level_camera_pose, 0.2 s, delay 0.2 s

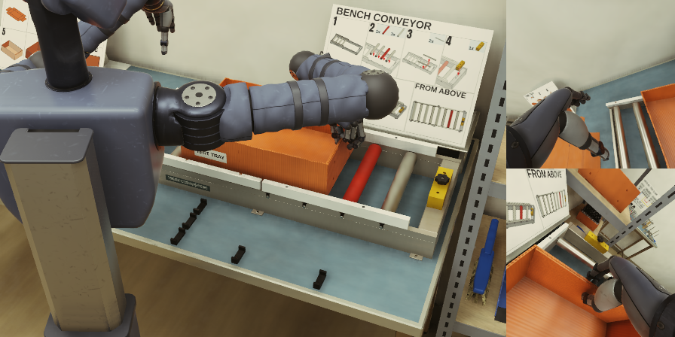R 206 973 1337, 0 100 0, 91 0 -41, 17, tips 15 31 124, 23 63 126, 6 63 125, -10 40 66, -22 39 60. L -236 798 1553, 0 100 0, -3 0 -100, 96, tips 15 12 123, 21 -106 124, 4 -106 125, -13 -107 122, -28 -104 102. Base. Camera 1132, -1 62 79, 100 2 0
R551743584500600500591500459017t500500500i500500500m500500500r500500500l500500500 L441699638500600500497500400096t500500500i500500500m500500500r500500500l500500500 B500500500

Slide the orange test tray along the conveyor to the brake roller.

R554743583500600500591500459016t500502500
